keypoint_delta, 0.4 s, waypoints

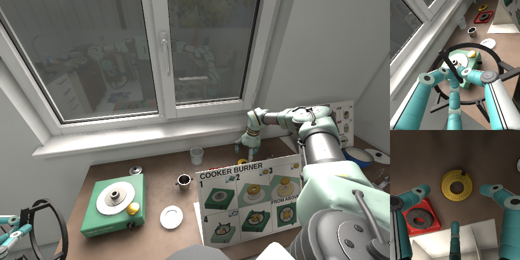R 281 610 618, 0 100 1, 81 1 -59, 93, tips 0 -54 146, 47 27 146, -47 27 146. L -396 389 163, 47 43 77, 85 0 -52, 0, tips 0 11 146, 4 -4 145, -6 -4 145. Base. Head -34 35. Camera 697, 0 58 81, 100 0 0

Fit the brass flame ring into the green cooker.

R503577500493501502505500494t500496500i503502500m496502500 L500500500526499484473499516t500473482i472518472m529518473 B500500500 E501500
